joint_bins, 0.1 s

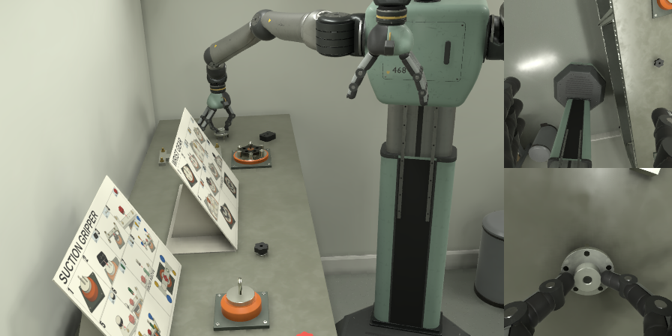R joints 88 132 -147 41 -44 41 63, -297 -750 43, -1 0 -100, 69 -72 -1, 25, tips 0 -23 145, 23 100 132, 0 20 146, -23 98 133. L joints 147 -4 -121 85 -60 60 -91, 482 -54 451, 0 0 -100, 0 -100 0, 126, tips 0 76 145, 23 -74 147, 0 -74 147, -23 -74 147. Torso joints 821. Base. Camera 1694 53 826, -86 -30 -41, -30 95 -5

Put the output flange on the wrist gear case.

128 128 128 128 128 128 128 16 128 133 126 128 126 130 128 122 126 128 126 130 128 128 128 128 128 128 128 255 128 128 128 128 128 128 128 128 128 128 128 128 128 128 128 128
